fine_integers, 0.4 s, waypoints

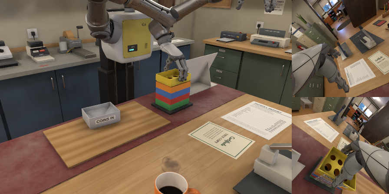R 524 -107 157, -1 -1 -100, 100 -3 -1, 96, tips 9 -8 134, 25 104 135, 7 105 135, -11 105 132. L 749 62 454, 0 0 -100, -100 0 0, 104, tips 9 10 133, 25 -112 135, 6 -113 135, -11 -113 131. Camera 1186 -882 505, -68 61 -42, 67 75 1
52388,-10688,15689,22553,21778,-234,9612,903,-804,13358,2498,10401,13543,694,10455,13545,-1117,10490,13154,74947,6203,45364,22212,-22210,-38,10370,877,991,13309,2491,-11246,13485,649,-11256,13531,-1138,-11320,13130

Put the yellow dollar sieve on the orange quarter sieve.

52506,-10785,16361,22521,21743,-138,8096,704,2803,13660,2396,8146,13592,583,9073,13449,-1093,9948,13199,74954,6179,45359,22216,-22213,-24,10370,877,991,13309,2492,-11246,13485,649,-11256,13531,-1138,-11320,13131
